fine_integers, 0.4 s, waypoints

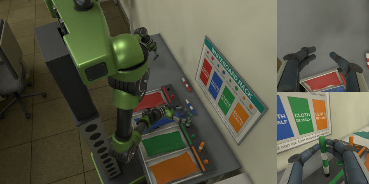R 415 -234 160, 70 -71 -1, -71 -70 -4, 12, tips 0 -14 144, 12 14 146, -12 15 146. L 486 338 137, 0 0 -100, 76 -65 0, 35, tips 0 27 146, 12 -26 147, -12 -25 146. Base. Camera -95 -694 1227, 25 57 -78, 88 -46 -6
41495,-23422,16007,17620,-7785,17717,1175,0,-1446,14448,1152,1399,14627,-1151,1478,14632,48646,33841,13743,28521,13113,-44,3537,0,2681,14563,1151,-2586,14664,-1152,-2548,14644,0,0,0

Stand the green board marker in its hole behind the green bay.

41818,-23632,14878,17619,-7793,17711,0,0,-684,14190,1151,588,14344,-1152,618,14338,48570,33918,13734,28516,13093,-57,3498,0,2686,14559,1152,-2628,14659,-1152,-2594,14634,7,4,0
